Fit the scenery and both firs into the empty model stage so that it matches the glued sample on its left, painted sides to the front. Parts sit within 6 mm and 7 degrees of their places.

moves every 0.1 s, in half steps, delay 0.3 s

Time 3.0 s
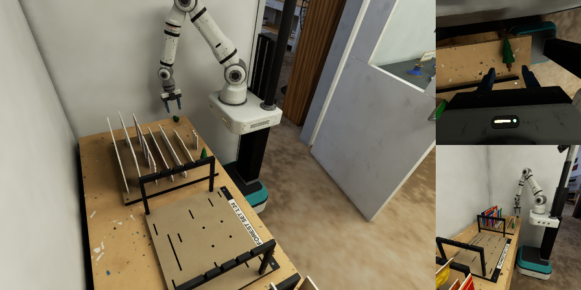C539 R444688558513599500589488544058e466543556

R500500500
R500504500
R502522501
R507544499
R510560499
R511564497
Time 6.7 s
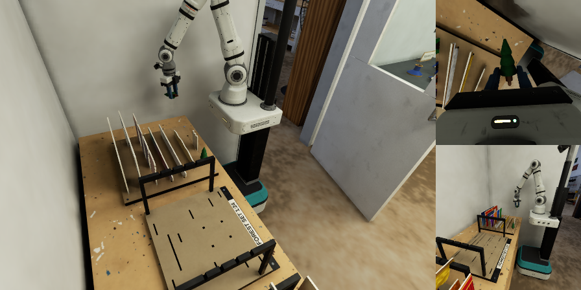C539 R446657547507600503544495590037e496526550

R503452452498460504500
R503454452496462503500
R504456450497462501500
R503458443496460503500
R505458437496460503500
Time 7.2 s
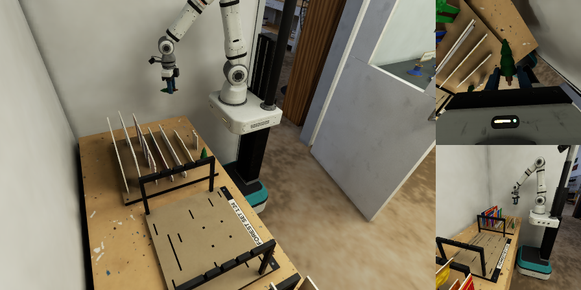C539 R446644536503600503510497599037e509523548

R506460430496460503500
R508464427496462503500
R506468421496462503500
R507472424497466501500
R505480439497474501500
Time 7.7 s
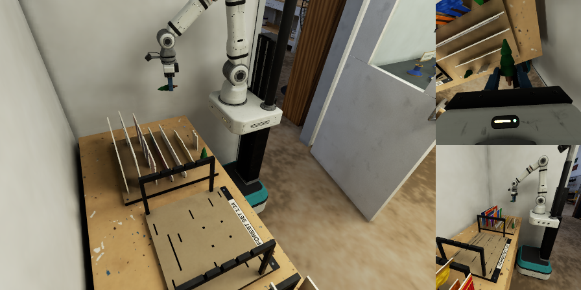C539 R447634522501600501476499597037e517522547

R505488457497484501500
R502494479
hold
hold
hold
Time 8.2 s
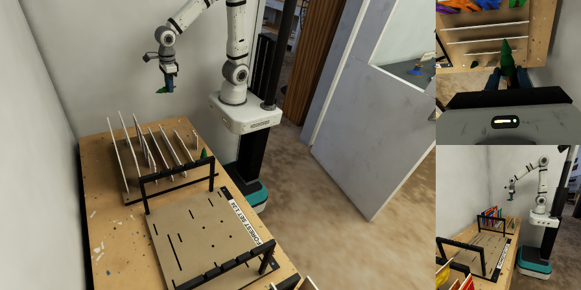C539 R449627505499600499452500587037e517522545

hold
E507502
E524506
E550512
E580519
E609526
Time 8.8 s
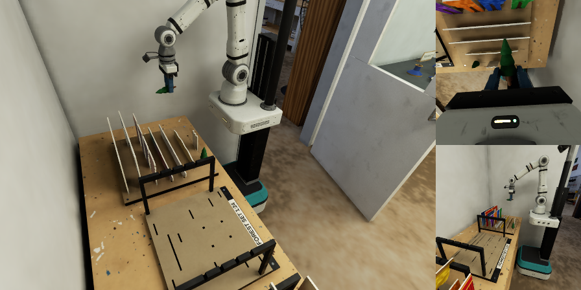C539 R449627504499600499451501587037e517522545

E634532
E654536
E669540
E676542
E677542
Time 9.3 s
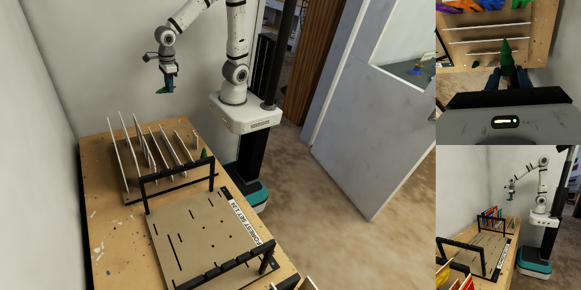C539 R449627504499600499451501587037e517522545

E670540
E657537
E637532
E612527
E582520
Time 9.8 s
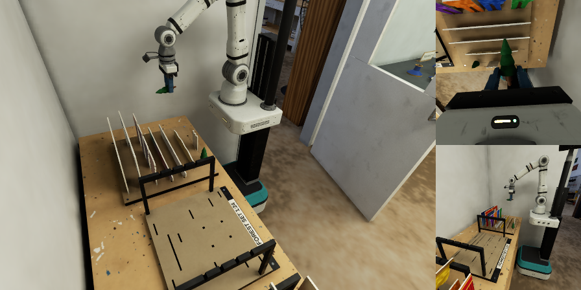C539 R449627504499600499451501587037e517522545

E550512
hold
hold
hold
hold
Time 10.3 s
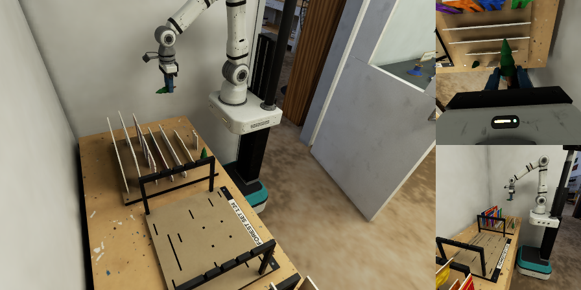C539 R449627504499600499451501587037e517522545

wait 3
B497500498
B492500495
R503498500 B486500489
B480500482
B473501475
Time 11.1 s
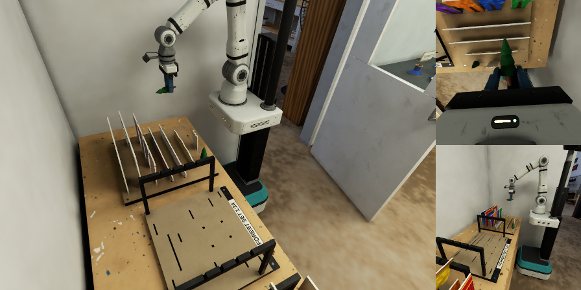C539 R449627504499600499451501587037e517522545

B466501469
R500498503 B461501465
B456501460
R500500503 B452501454
B448502448
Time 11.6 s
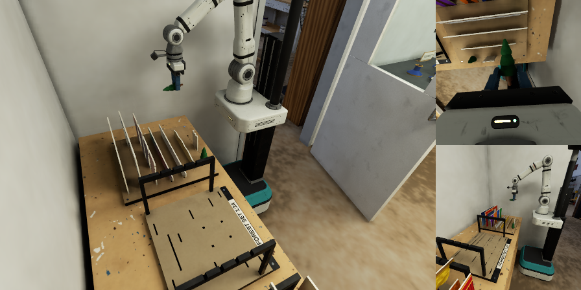C539 R457627512499600499455500589037e527522551

B445502444
B441503441
B440503439
B439504436
B439505434
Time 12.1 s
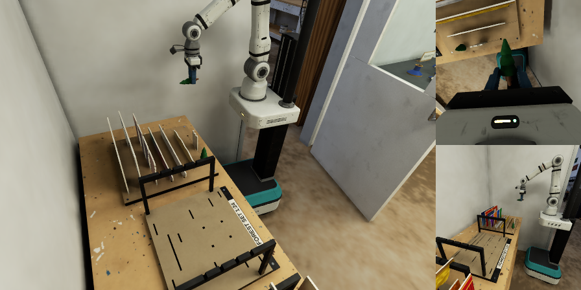C539 R475627532499600499464500593037e549522563

B439506434
B441506436
B442506439
B445507443
B448508450
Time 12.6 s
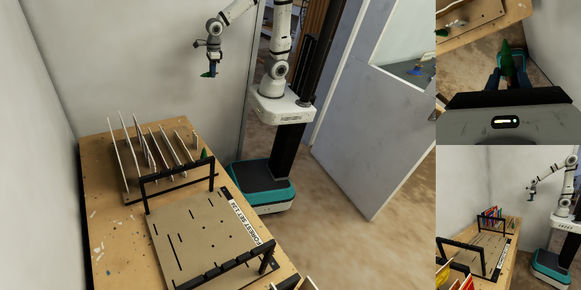C539 R501627555499600499478501598037e577522575

B453507456
B456508464
R501500498 B461508474
B467507483
R496502499 B473507490
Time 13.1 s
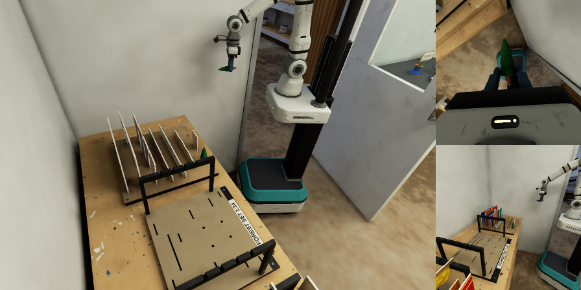C539 R524627577498600499495501600037e604522584

B479507496
B485507499
B491507501
B495507504
B497507509
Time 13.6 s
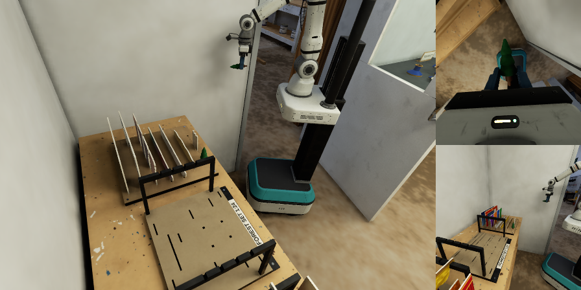C539 R540627586498600499503501600037e619522586

B498507517
R502498501 B498507527
B498507536
R501500498 B498508546
R501500498 B499508556
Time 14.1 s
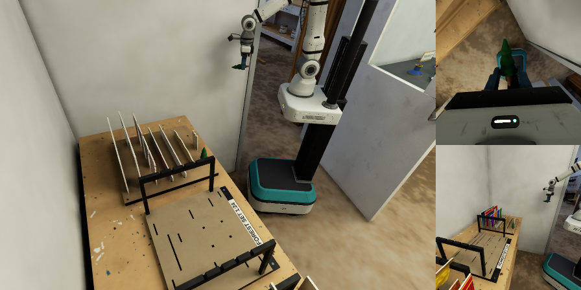C539 R542627585499600499502501600037e621522586

B499508565
R499500497 B499508574
R503500499500498500500 B498509582
B499510588
R499500497 B498511595
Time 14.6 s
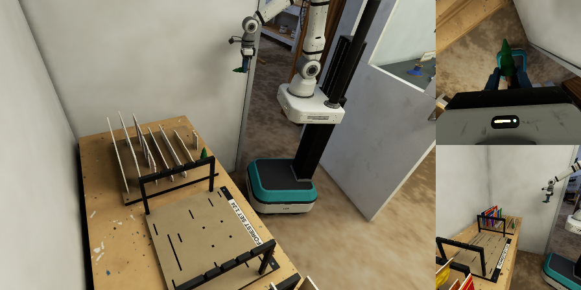C539 R542627572499600499490500600037e621522583

B498510601
B498512608
B500514609
B498513610
B496511615
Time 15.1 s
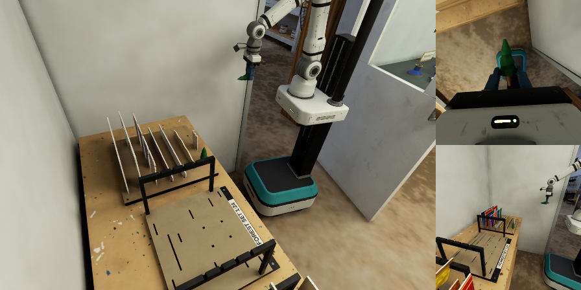C539 R548627548499600499466500594037e622522577

R504496510 B499515615
B500518612
B497514609
B497514611
B501520604
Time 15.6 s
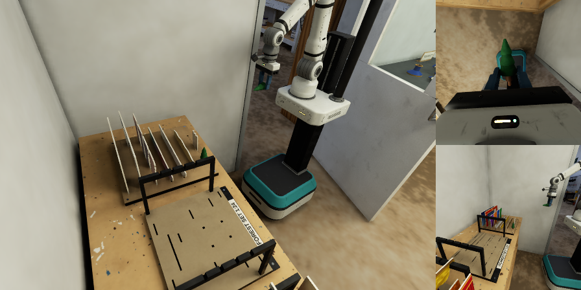C539 R564626519499600498439501579037e625522569

B501519602
B501516604
B505520600
B510524582
R505508481 B507517563
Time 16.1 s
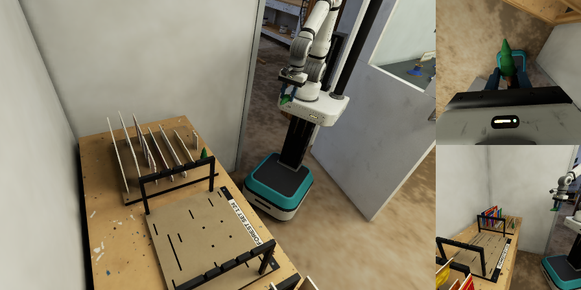C539 R588628495500600500418500557037e630522564

B506515563
B507519555
B505519547
R498502496 B502517546
B502518544
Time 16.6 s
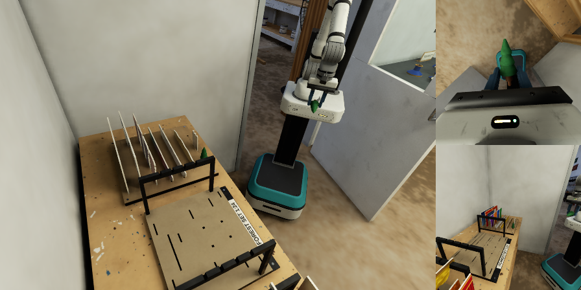C539 R615626485500600498405501530037e637522559

B501520534
B500519529
B500519524
hold
R503502496500502500500 B502521505
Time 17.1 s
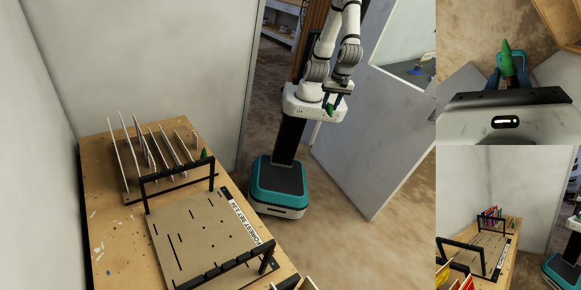C539 R629627478500600499402500518037e640522557

B506520498
B512520486
R498500498 B517520469
B522519455
B527518441
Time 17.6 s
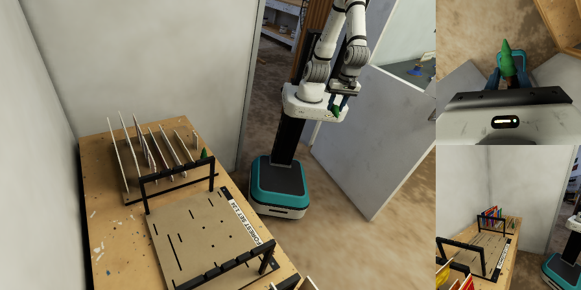C539 R633627476500600498401500513037e641522555

R498500502 B532516430
B536515420
B541513412
B544511404
R498500498 B548509399
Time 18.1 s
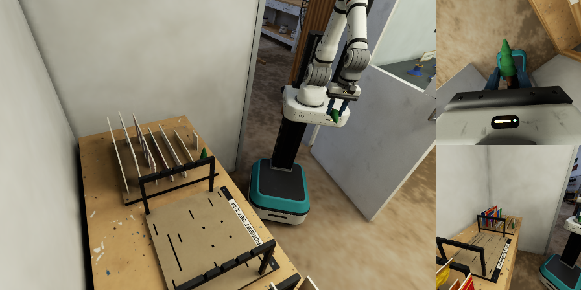C539 R627627465500600498401500517037e638522543

B550507394
B554504390
R498500500 B556501384
B557499380
B557496379
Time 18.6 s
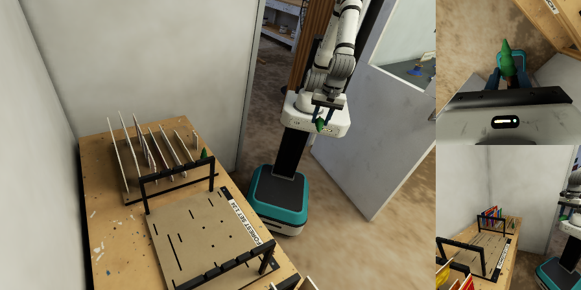C539 R604627447500600498405500532037e628522523

B559492383
B558491390
B557490398
B556487406
B555485420
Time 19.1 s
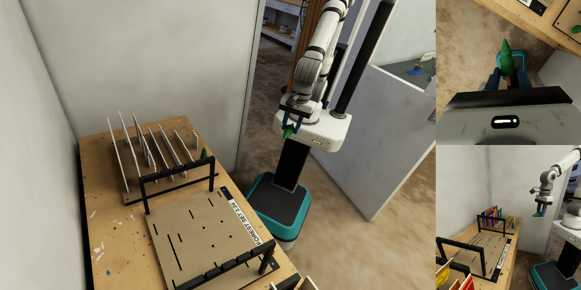C539 R568627432499600498416500554037e609522500

B549487430
B545486442
B543482460
R494502502 B538482465
B532482467
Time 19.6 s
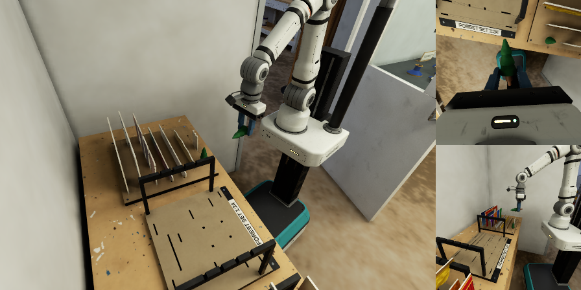C539 R527627429500600499435501576037e587522483

B527481476
B521479483
B515479487
B510479493
B505478503
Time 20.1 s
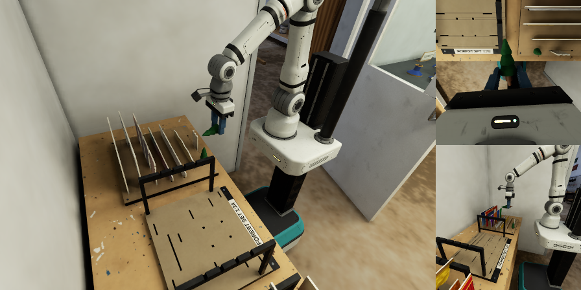C539 R503627429499600499446500584037e569522474

hold
hold
hold
hold
R500500500
